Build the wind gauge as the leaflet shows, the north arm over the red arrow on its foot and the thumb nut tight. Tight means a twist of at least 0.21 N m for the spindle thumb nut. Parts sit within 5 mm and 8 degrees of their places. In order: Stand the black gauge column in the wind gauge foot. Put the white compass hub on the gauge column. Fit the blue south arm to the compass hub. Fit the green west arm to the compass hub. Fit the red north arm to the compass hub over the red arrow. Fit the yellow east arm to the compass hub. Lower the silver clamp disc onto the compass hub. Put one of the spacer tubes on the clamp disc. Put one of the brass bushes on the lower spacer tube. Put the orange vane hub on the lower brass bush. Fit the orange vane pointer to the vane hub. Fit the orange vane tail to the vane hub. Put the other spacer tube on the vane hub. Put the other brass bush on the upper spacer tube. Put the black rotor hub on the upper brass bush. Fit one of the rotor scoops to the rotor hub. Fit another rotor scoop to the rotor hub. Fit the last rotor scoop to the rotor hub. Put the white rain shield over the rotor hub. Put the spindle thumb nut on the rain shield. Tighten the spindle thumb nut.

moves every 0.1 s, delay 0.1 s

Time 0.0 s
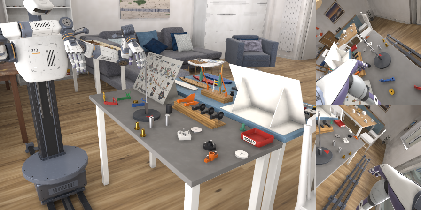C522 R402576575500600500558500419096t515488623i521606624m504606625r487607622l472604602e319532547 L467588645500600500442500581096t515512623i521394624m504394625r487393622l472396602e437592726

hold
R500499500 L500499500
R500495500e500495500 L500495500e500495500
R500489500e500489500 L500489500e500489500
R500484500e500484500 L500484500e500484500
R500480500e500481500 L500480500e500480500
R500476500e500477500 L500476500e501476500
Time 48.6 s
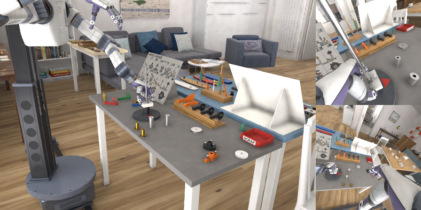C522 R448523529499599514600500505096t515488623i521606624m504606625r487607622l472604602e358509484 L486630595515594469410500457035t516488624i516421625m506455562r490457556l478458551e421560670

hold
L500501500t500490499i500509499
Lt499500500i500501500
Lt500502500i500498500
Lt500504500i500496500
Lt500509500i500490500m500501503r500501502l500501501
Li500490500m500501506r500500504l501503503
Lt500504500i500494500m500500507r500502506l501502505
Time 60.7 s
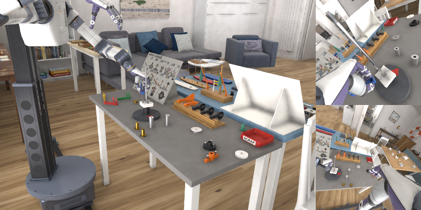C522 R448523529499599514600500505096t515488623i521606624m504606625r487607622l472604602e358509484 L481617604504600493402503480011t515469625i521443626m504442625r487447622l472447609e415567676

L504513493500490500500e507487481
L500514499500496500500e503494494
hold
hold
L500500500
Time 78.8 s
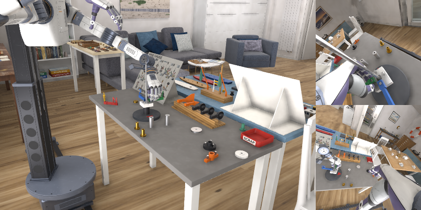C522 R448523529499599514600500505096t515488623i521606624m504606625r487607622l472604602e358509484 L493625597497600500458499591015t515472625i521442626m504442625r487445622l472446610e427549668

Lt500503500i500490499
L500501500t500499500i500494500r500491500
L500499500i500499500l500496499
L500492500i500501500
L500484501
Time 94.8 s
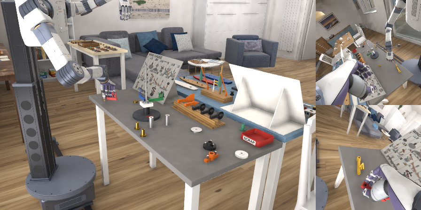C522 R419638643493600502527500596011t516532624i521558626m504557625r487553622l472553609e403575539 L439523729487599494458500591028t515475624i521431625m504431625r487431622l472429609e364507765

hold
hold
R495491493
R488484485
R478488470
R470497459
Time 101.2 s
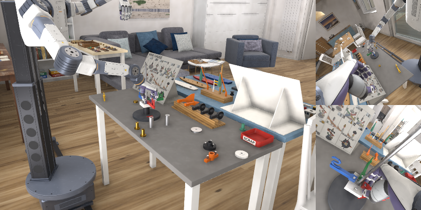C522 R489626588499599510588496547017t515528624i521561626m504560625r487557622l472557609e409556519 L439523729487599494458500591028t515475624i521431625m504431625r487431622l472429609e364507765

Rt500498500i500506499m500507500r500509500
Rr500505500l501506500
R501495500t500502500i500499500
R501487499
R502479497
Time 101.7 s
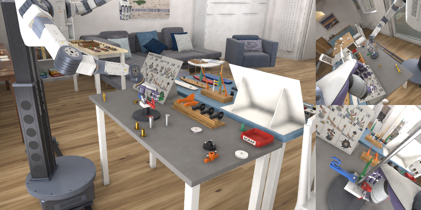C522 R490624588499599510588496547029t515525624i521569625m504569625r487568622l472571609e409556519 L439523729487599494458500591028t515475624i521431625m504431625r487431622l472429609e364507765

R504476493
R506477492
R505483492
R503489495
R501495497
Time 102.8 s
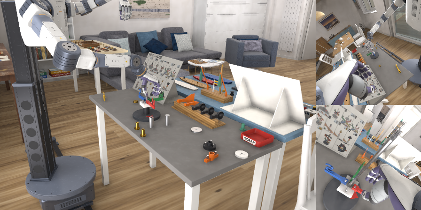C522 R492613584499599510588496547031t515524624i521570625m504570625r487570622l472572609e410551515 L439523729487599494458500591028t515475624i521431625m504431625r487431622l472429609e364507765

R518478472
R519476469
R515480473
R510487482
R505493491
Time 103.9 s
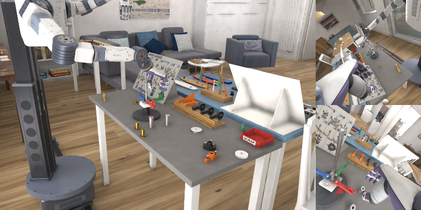C522 R500602568499599510589496546033t515523624i521571625m504571625r487572622l472574609e410543511 L439523729487599495458500591028t515475624i521431625m504431625r487431622l472429609e364507766

B479535447
B475541438
B472540438
B473534444
B479525458
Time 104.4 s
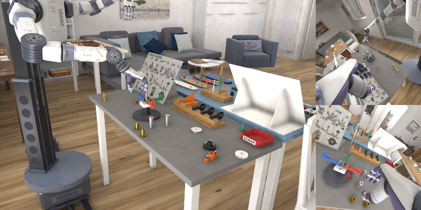C522 R473602557501600510596496528033t515523624i521571625m504571625r487572622l472574609e377544517 L446523726486599497477500597028t515475624i521431625m504431625r487431622l472429609e379507776

B488513476
hold
hold
hold
hold
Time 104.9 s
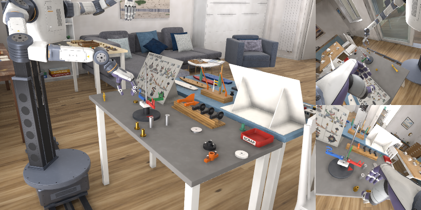C522 R465602553502599510597496522033t515523624i521571625m504571625r487572622l472574609e362544520 L447523724486599498483500599028t515475624i521431625m504431625r487431622l472429609e385507779

hold
hold
hold
hold
hold
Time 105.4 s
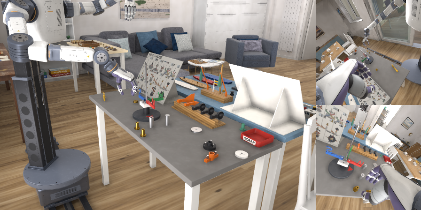C522 R465602553502599510597496522033t515523624i521571625m504571625r487572622l472574609e362544520 L447523724486599498483500599028t515475624i521431625m504431625r487431622l472429609e385507778

hold
R494500513
R487500528
R481500542
R478500549499500501500
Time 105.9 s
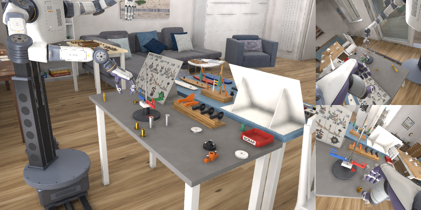C522 R461602560502599510597496522033t515523624i521571625m504571625r487572622l472574609e361544520 L447523724486599498483500599028t515475624i521431625m504431625r487431622l472429609e385507778

R476500553
R475500555
R476501553
R477501552
R476503552500499501500
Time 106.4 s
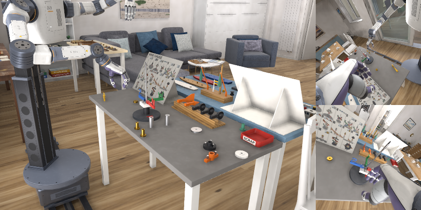C522 R449602587501600509598497522033t515523624i521571625m504571625r487572622l472574609e360550523 L447523724486599498483500599028t515475624i521431625m504431625r487431622l472429609e385507778

R477505551e510517518
R477508550e511518520
R477509549499500501500
R477512549
R477515551
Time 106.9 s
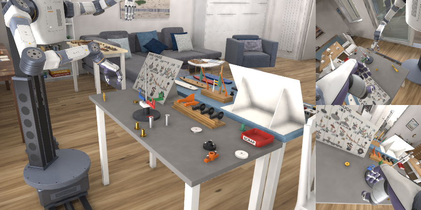C522 R437605613500600508597498522033t515523624i521571625m504571625r487572622l472574609e365560533 L447523724486599498483500599028t515475624i521431625m504431625r487431622l472429609e385507778

R477518550
R476520549
R477523548
R478526547499500501500e501521537
R479527547e500519538
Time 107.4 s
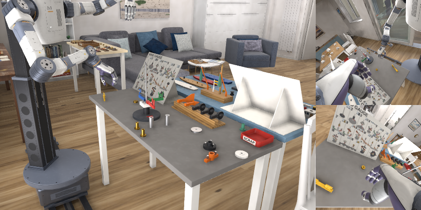C522 R425616638499600508597499522033t515523624i521571625m504571625r487572622l472574609e367574551 L447523724486599498483500599028t515475624i521431625m504431625r487431622l472429609e385507778

R479525545e497517537
R478525545e494518538
R479525545e494516539
R480524544e494513539
R482522542
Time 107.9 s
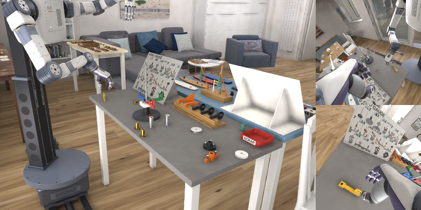C522 R414629661499600507597500522033t515523624i521571625m504571625r487572622l472574609e365583571 L447523724486599498483500599028t515475624i521431625m504431625r487431622l472429609e385507778

R486517533500500500500
R489512522
R494506511
hold
hold
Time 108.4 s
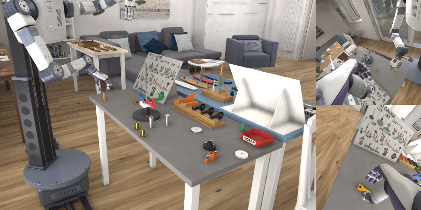C522 R409635674498600507597500522033t515523624i521571625m504571625r487572622l472574609e362586584 L447523724486599498483500599028t515475624i521431625m504431625r487431622l472429609e385507778

hold
hold
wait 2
R500510500
R500519500500500501500
R500523500
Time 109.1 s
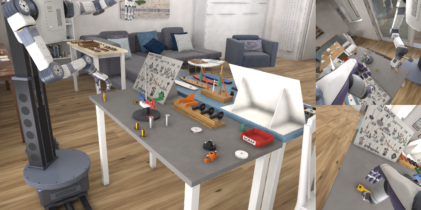C522 R409637674498600507597500522033t515523624i521571625m504571625r487572622l472574609e362586584 L447523724486599498483500599028t515475624i521431625m504431625r487431622l472429609e385507779

R500521501
R500517501
R499513500e500500502
R500507500
hold
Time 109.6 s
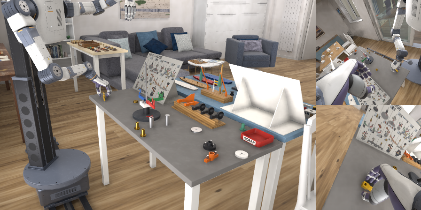C522 R408646674497600507597501523033t515523624i521571625m504571625r487572622l472574609e360587586 L447523724486599498483500599028t515475624i521431625m504431625r487431622l472429609e385507779

hold
hold
Rt500505500i500496500m500495500r500495500l500495500
hold
Rt500505500i500496500m500495500r500494500l500495500
Rt500504500i500496500m500495500r500494500l500495500
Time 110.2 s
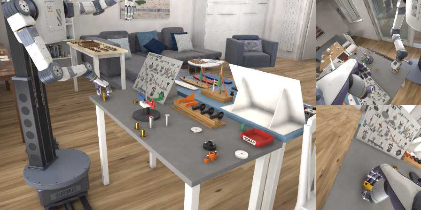C522 R409647674498600507597501522027t515526624i521568625m504568625r487568622l472570609e361587586 L447523724486599498483500599028t515475624i521431625m504431625r487431622l472429609e385507779

Rt500504500i500496500m500495500r500494500l500494500
Rt500504500i500496500m500495500r500494500l500494500
Rt500504500i500496500m500495500r500494500l500494500
Rt500504500i500496500m500495500r500494500l500494500
Rt500499500i500495500m500499500r500494500l501494500
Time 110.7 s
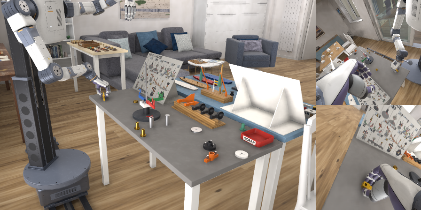C522 R409647674498600507597501522015t515532624i521563625m504561625r487559622l472561609e361587586 L447523724486599498483500599028t515475624i521431625m504431625r487431622l472429609e385507779

Ri500495500m500501500r500494500l501494500
Rt500505498i500499499m500498499r500499500l500499500
Rt500513497i500498499m500496499r500502500
Rt501518495i499496498m500495498
Ri499493498r500500499
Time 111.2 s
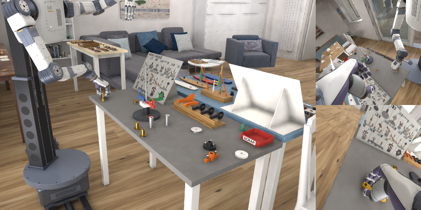C522 R409647674498600507597501522012t516532624i521560625m504559625r487555622l472556609e361587586 L447523724486599498483500599028t515475624i521431625m504431625r487431622l472429609e385507779

Rt500514496i499492497m501495498r501496498
R500499500m501494498r501497499l500499500
R500491500
R501483499
R501480499
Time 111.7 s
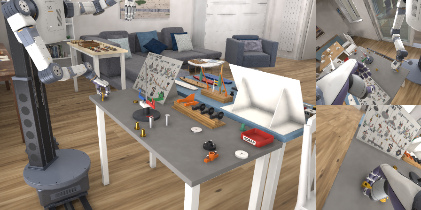C522 R409646674498600507597501523011t516533624i520560625m504559626r488554622l472556610e361587586 L447523724486599498483500599028t515475624i521431625m504431625r487431622l472429609e385507779

R500482500
R499488501
hold
hold
hold
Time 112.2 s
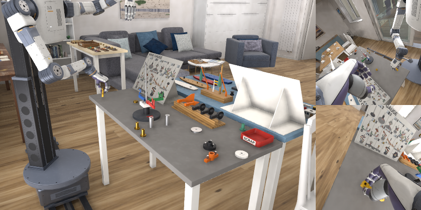C522 R409639674498600507597501522010t516534624i520560625m504557625r488555622l472556610e361587585 L447523724486599498483500599028t515475624i521431625m504431625r487431622l472429609e385507779

R502490493500503500500
R505481485500506500500e503498489
R511481469500511500500e501498481
R516487456500515500500e497498475
R518490449500517500500e493498472
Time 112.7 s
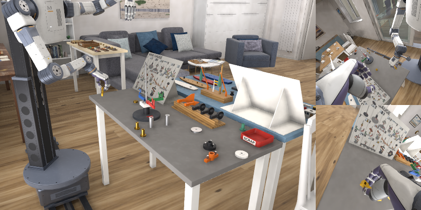C522 R411633668498600507599501514010t516534624i520561625m504557625r488555622l472555610e362586581 L447523724486599498483500599028t515475624i521431625m504431625r487431622l472429609e385507779

R519490447499518500500e493498473
R518491449499518500500e494497476
R520491451499518500500e495496479
R523490451499519500500e497495481
R526490453500518500500e500495484
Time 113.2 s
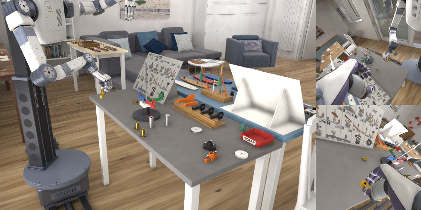C522 R421628642501600507598501483010t516534624i520561625m504557625r488555622l472555610e359585567 L447523724486599498483500599028t515475624i521431625m504431625r487431622l472429609e385507778

R531490453500518500500e505494487
R534491456499517500500e509493491
R537491460499517500500e513492496
R539491463499517500500e516492500
R543490466499517500500t499514496i500492498m500497499r499500500e521491505
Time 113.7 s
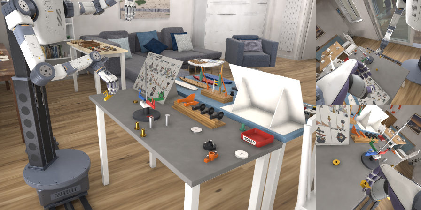C522 R436623619502600506588501453010t516534624i520561625m504557625r488554622l472555610e361581561 L447523724486599498483500599028t515475624i521431625m504431625r487431622l472429609e385507778

R543490469499516500500e523491508
R545490471499515500500e526488510
R546490472499515500500e529486512
R547489474499514500500e531483514
R548490473499514499500e533481516
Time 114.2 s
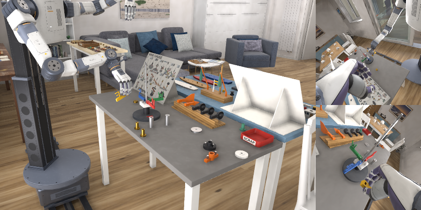C522 R459618602503600505572501430010t515534624i521561626m504558626r487554622l472556610e374576566 L447523724486599498483500599028t515475624i521431625m504431625r487431622l472429609e385507778

R545495475499514499500e531479518
R538502479499512500500
R525510487499507500500
R510515495
R501512499499501499500t501513495m500495497
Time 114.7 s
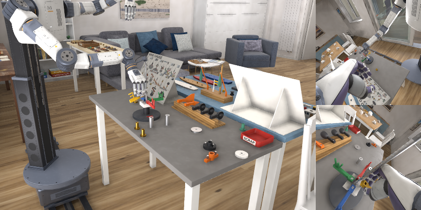C522 R480617591504600503555500417010t514534624i521561626m504558626r487554622l472556610e388566575 L447523724486599498483500599028t515475624i521431625m504431625r487431622l472429609e385507778

hold
hold
hold
hold
hold
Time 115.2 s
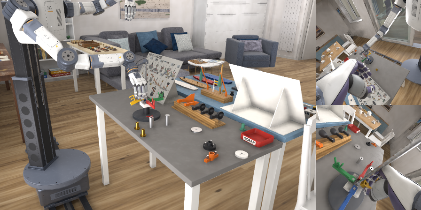C522 R480620591505600502554499416010t515534624i521561626m504558625r487554622l472556610e388567576 L447523724486599498483500599028t515475624i521431625m504431625r487431622l472429609e385507778

hold
R498500501499502500500
R496500501497504500500
R495500502497505500500
R496500501497504500500
hold
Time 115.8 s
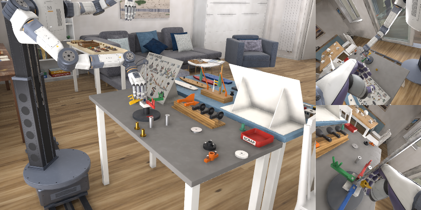C522 R479620591505600499550496413010t515534624i521561626m504558625r487554622l472556610e388567577 L447523724486599498483500599028t515475624i521431625m504431625r487431622l472429609e385507779

hold
Rt502513496i500491497r500501501
hold
hold
hold
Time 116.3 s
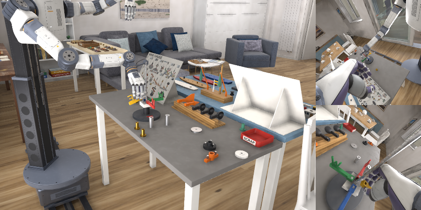C522 R479620591505600497549495413010t515534624i521560625m504558625r487555622l472556610e389567578 L447523724486599498483500599028t515475624i521431625m504431625r487431622l472429609e385507779

hold
R500502500501505501500
R500504500502509501500
R500504500502507501500
R500503499
R500502499
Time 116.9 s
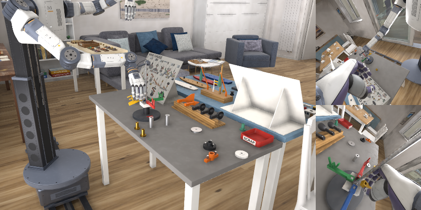C522 R479622591503600499542498409010t515534624i521560625m504558625r487555622l472556610e390566580 L447523724486599498483500599028t515475624i521431625m504431625r487431622l472429609e385507778

R500503499
R500504500
R500504500
hold
hold
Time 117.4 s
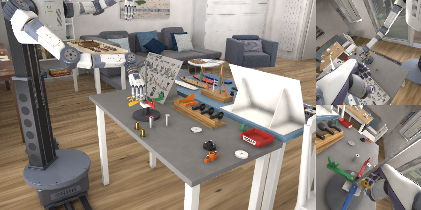C522 R479622591504600499542498409010t515534624i521560625m504558625r487555623l472556610e390566581 L447523724487599498483500599028t515475624i521431625m504431625r487431622l472429609e385507778

hold
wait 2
R500500500500501501500
R501497500499502502500t503513496
R501497500499502503500r501498499
R501496499499502503500e507492501
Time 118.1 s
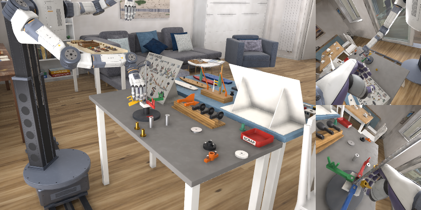C522 R479622591502600499541498409010t515534624i521560625m504558625r487555623l472556610e391565582 L447523724486599498483500599028t515475624i521431625m504431625r487431622l472429609e385507779

Re505494499
hold
R500500500
hold
hold
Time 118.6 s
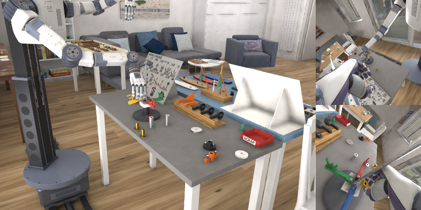C522 R479621591500600498539498408010t516534624i521560625m504557625r488554622l472556610e392563582 L447523724486599498483500599028t515475624i521431625m504431625r487431622l472429609e385507778

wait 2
R500492500
R500485500
R500484500
R499488500
R500493500
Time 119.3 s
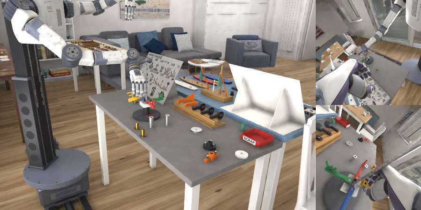C522 R479617591500600498539498408010t516534624i521560625m504557625r488554622l472556610e393563581 L447523724486599498483500599028t515475624i521431625m504431625r487431622l472429609e385507779

R500497500
hold
hold
hold
R496493502500497500500t501513496r499500500
R491487505500492499500
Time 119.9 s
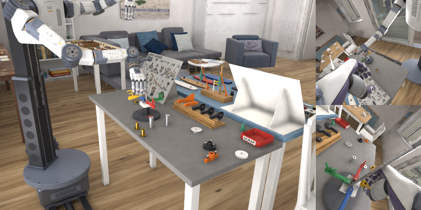C522 R479615591500600498539498408010t516534624i521560625m504557625r488554622l472556610e393563580 L447523724486599498483500599028t515475624i521431625m504431625r487431622l472429609e385507779

R483496509501483499500
R476511512502476499500e473519469
R472520515502472499500
R472520516502471499500
R472521516502471499500
